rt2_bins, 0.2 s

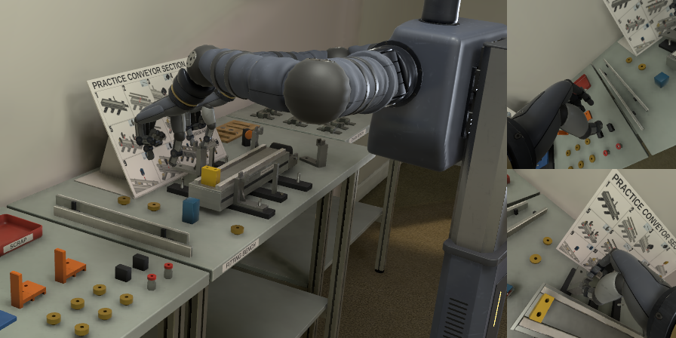R 559 117 142, -1 1 -100, 99 15 -1, 9, tips 16 29 125, 17 61 126, 7 45 63, -10 43 56, -22 42 51. L 389 430 220, 0 0 -100, -99 -11 0, 22, tips 15 -21 124, 15 -72 125, 6 -44 74, -10 -40 66, -22 -39 60. Base. Camera -524 1428 684, 54 -77 -33, -80 -59 7

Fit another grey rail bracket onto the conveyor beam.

0 128 128 125 128 128 128 255 128 128 128 128 128 128 128 128 128 128 128 128 128 128 128 128 128 128 128 128 128 197 128 128 128 128 128 128 128 128 128 128 128 128 128 128 128 128 128 128
